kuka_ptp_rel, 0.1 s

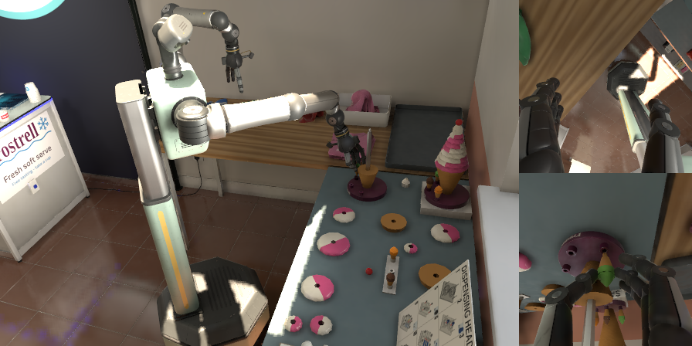R joints 88 -1 -116 44 -71 -8 94, 721 -131 871, 28 -29 -91, 73 69 1, 22, tips 0 -19 146, 23 28 147, 0 20 147, -23 28 147. L joints 168 60 -139 136 -84 39 -117, 347 321 1158, 0 0 -100, 0 -100 0, 126, tips 0 76 145, 23 -74 147, 0 -74 147, -23 -74 147. Torso joints 757. Base. Camera -37 -1520 1902, 19 81 -55, 95 -29 -10

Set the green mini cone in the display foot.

R: PTP_REL {A1 0.08, A2 0.38, A3 0.08, A4 0.57, A5 0.00, A6 -0.18, A7 0.15}
R: GRIP(6.9)
